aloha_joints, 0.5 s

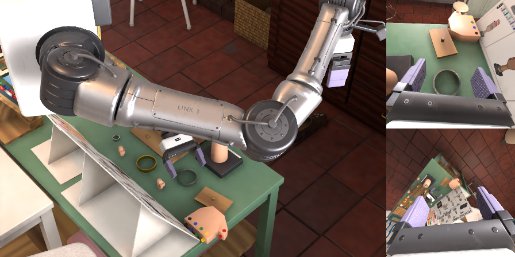R joints 75 21 -56 84 71 -115 54, 591 -122 560, 0 0 -100, 0 -100 0, 94. L joints -8 24 -38 82 94 -31 83, 289 77 59, 29 -81 -50, -94 -34 0, 88. Torso joints 623. Camera 157 -1083 1350, 9 71 -69, 99 -14 -2
[-0.146, 0.413, -0.666, 1.426, 1.633, -0.533, 1.456, 0.94, 1.303, 0.370, -0.981, 1.461, 1.237, -2.012, 0.940, 1.00, 0.623]

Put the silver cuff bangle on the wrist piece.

[-0.139, 0.359, -0.625, 1.304, 1.714, -0.578, 1.302, 0.94, 1.303, 0.370, -0.981, 1.460, 1.237, -2.012, 0.940, 1.00, 0.623]
